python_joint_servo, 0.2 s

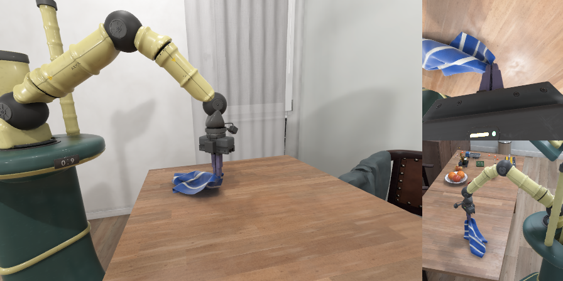R joints -32 55 11 84 -13 43 -42, 509 353 103, -1 -1 -100, 100 0 -1, 2. Torso joints 680. Camera 847 -144 339, -57 80 -21, 82 57 -5
arm.servo_j([-0.555, 0.961, 0.188, 1.464, -0.227, 0.747, -0.738])
arm.gripper.move(0.002)
torso.move(0.680)

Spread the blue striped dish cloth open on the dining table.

arm.servo_j([-0.540, 1.025, 0.186, 1.388, -0.234, 0.756, -0.760])
arm.gripper.move(0.000)
